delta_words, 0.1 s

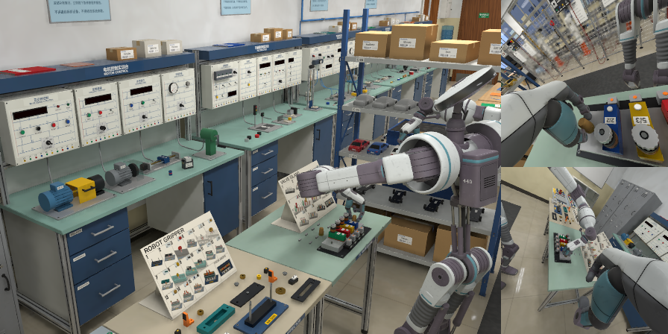R 882 784 2518, 0 100 0, -93 0 -36, 22, tips 24 29 133, 25 88 135, 9 54 92. L 556 1103 2276, 0 100 0, -100 0 9, 6, tips 9 -39 153, 36 -76 155, 9 -55 88. Base. Camera 1169, 0 34 94, 100 0 0

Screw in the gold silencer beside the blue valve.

R right 0 open 1t500500500i500500500m500499500 L right 0 open 8t514505500i487496500m500500499 B500500500
